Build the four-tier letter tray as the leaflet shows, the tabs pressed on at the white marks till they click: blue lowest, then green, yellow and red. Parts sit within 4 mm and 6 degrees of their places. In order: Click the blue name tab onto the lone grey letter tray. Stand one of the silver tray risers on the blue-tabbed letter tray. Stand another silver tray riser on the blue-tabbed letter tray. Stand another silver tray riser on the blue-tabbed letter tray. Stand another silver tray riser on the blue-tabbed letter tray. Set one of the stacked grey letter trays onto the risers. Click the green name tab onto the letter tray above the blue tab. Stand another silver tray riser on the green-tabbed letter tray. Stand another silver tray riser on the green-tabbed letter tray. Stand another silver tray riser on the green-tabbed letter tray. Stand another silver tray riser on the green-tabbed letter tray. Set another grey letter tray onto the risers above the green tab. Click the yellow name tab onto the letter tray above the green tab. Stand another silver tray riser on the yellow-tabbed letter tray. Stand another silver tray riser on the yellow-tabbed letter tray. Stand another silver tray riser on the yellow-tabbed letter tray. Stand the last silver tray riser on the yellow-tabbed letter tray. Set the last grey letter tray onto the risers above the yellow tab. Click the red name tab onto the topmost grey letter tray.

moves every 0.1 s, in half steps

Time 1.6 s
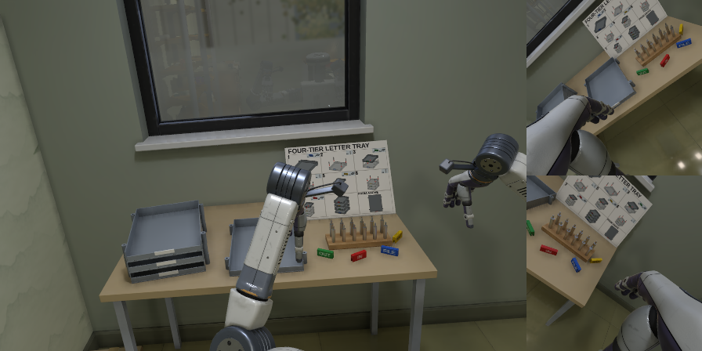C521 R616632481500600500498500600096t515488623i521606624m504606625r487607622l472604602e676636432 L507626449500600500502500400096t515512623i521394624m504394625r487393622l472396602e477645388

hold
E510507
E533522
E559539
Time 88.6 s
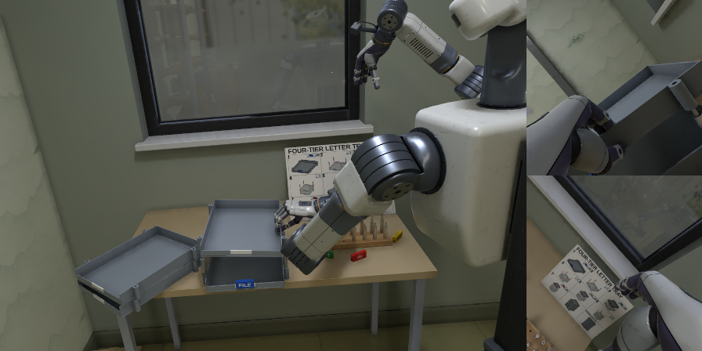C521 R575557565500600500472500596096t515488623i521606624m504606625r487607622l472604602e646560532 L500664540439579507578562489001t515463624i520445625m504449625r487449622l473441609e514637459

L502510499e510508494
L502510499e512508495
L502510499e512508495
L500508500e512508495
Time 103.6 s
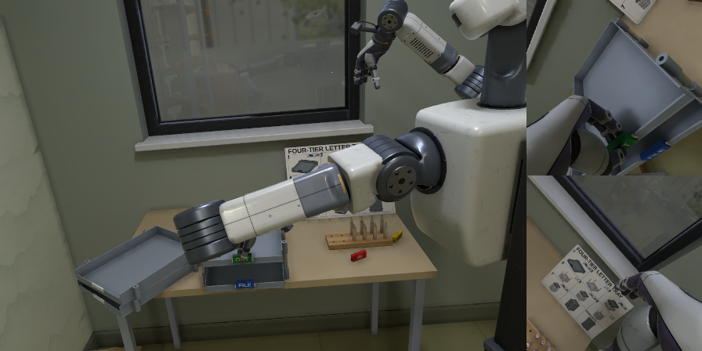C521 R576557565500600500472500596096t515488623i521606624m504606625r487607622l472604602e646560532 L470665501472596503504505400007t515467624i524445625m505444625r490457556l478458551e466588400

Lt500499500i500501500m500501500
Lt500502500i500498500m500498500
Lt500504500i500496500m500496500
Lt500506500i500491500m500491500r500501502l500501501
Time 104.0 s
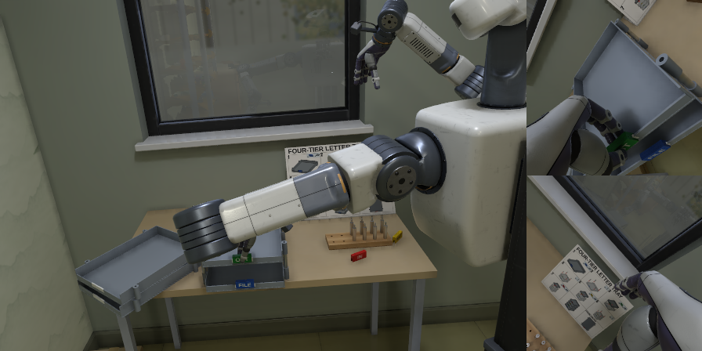C521 R576557565500600500472500596096t515488623i521606624m504606625r487607622l472604602e646560532 L470665501473596504504505400011t515469624i524444626m506443625r490457556l478458551e466588400

L502496499500498500500t500506500i500491500m500493500r501503503l501503503
L507478502502496499500t500501500r500501505l500501504
L516454510500492497500m501498500r500501503l501501503
L535432523500482494500r500499505l501500506
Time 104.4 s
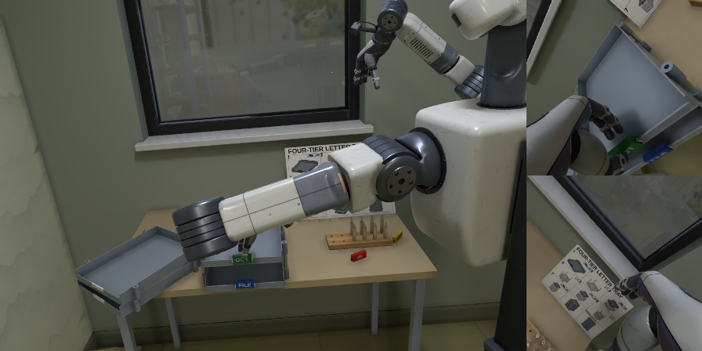C521 R575557565500600500472500596096t515488623i521606624m504606625r487607622l472604602e646560532 L471660501473596503506505400024t515473624i524434626m506435625r490459560l478460554e466586400

L554420533499472493500r500501505
L563418538501466492500l500500504
L565416540502466493500r500500502
L565418540502466493500r500500501
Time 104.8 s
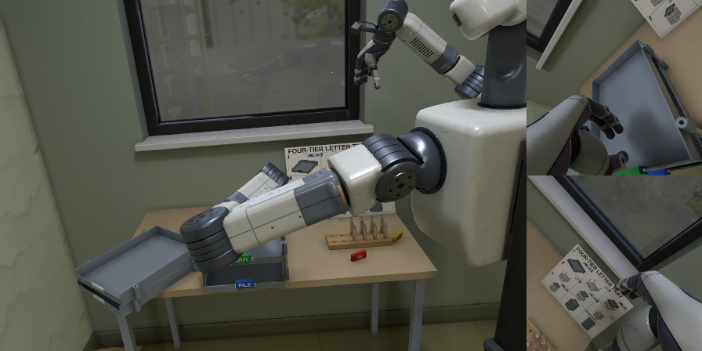C521 R576557565500600500472500596096t515488623i521606624m504606625r487607622l472604602e646560532 L483644508478598499528505404024t515473624i524434626m507434625r490460565l478461560e467598408

L565418540502466493500
L569424541504466492500
L568434540504466492500
L549460530502474493500
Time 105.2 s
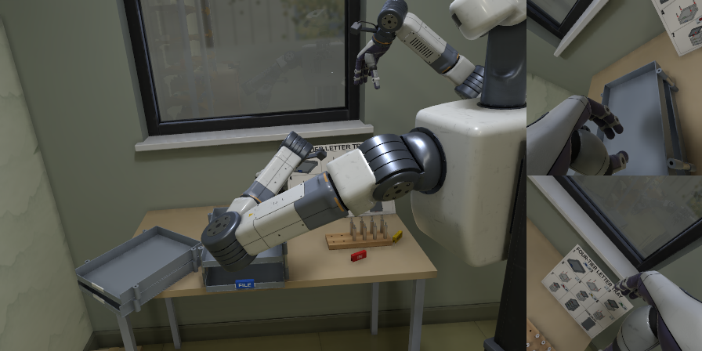C521 R576557565500600500472500596096t515488623i521606624m504606625r487607622l472604602e646560532 L497628516484599498550506414024t515473624i524434626m507434625r490460566l478461560e474611430

L527486517500486497500
hold
hold
L500500500
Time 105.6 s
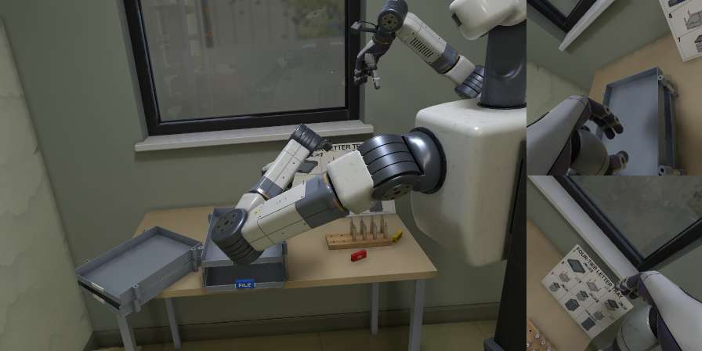C521 R576557565500600500472500596096t515488623i521606624m504606625r487607622l472604602e646560532 L500627518486599497555505417024t515473624i524434626m507434625r490460566l478461560e476613437

hold
hold
hold
hold
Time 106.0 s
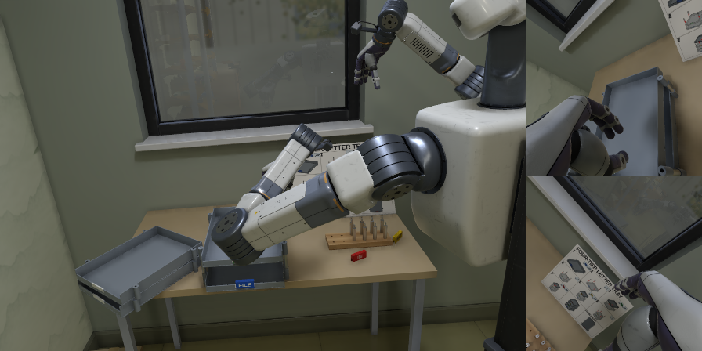C521 R576557565500600500472500596096t515488623i521606624m504606625r487607622l472604602e646560532 L500627518486599497555505417024t515473624i524434626m507434625r490460566l478461560e476613437

L497500497
hold
hold
hold
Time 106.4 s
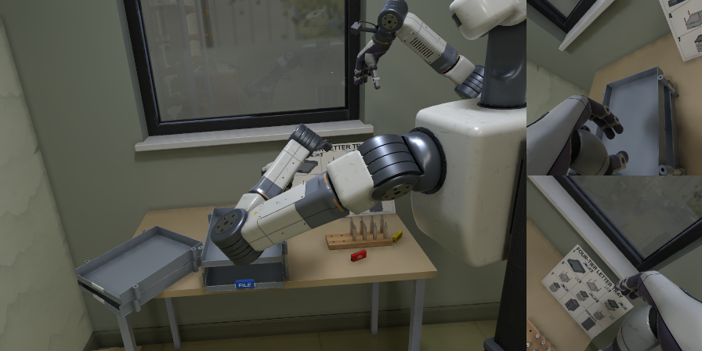C521 R576557565500600500472500596096t515488623i521606624m504606625r487607622l472604602e646560532 L500627518486599497555505417024t515473624i524434626m507434625r490460566l478461560e476613436

B500500495
B500500482
B500500464
L504500502 B500500448
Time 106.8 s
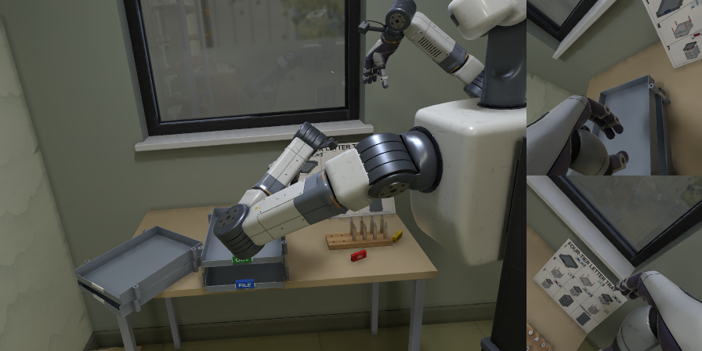C521 R586557567500600500479500598096t515488623i521606624m504606625r487607622l472604602e652560530 L507627525486599498549505413024t515473624i524434626m507434625r490460566l478461560e477613443

B500500439
B500500439
B500500447
B500500462
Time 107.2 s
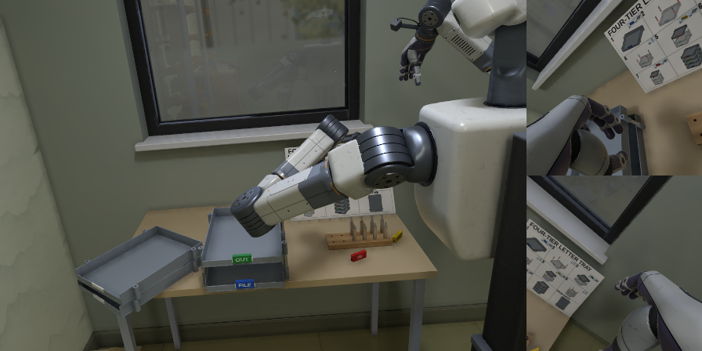C521 R613557569500600500496500600096t515488623i521606624m504606625r487607622l472604602e672561521 L528627541485599500534505406024t515473624i524434626m507434625r490460566l478461560e484613465

B500500481
hold
hold
hold
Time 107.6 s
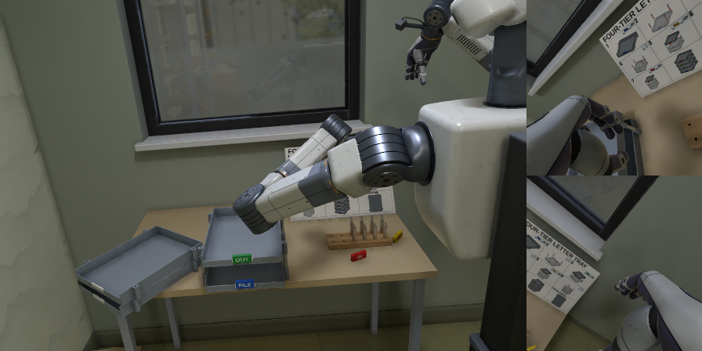C521 R615557568500600500498500600096t515488623i521606624m504606625r487607622l472604602e675560518 L530627542485599500532505405024t515473624i524434626m507434625r490460566l478461560e486613469

hold
hold
L514502505501494498500
L528510510502486497500
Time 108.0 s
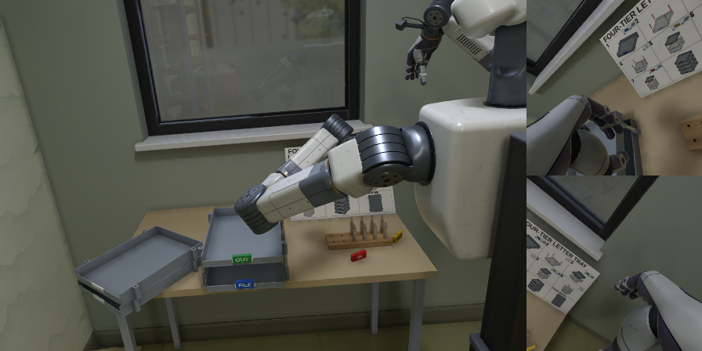C521 R615557568500600500498500600096t515488623i521606624m504606625r487607622l472604602e675560518 L531627542486599501535505406024t515473624i524434626m507434625r490460566l478461560e486613470

L550538516502476494500
L567566520502468494500
L577586522503466492500
L577588522505466493500
